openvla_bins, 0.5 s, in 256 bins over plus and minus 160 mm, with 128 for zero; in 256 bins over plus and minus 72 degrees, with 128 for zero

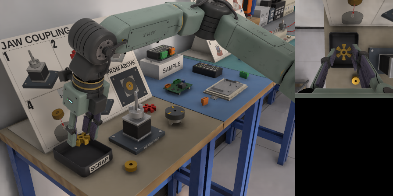R -154 84 722, -21 77 60, 64 -35 68, 40. Camera 1322, -1 -89 -45

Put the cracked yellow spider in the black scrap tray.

128 159 142 128 128 128 63
